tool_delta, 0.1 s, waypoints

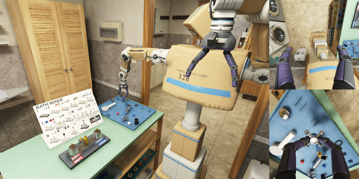R -105 675 1346, -1 100 1, 99 1 14, 14, tips 0 -16 144, 0 15 145. L 258 164 477, -1 100 -1, -78 0 63, 126, tips 0 75 146, 0 -74 147. Base. Camera 759, 0 40 91, 100 -1 0

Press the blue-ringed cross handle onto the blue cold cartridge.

R460497467499499520486t500525487i500463478 L500500500500501500500 B499500500
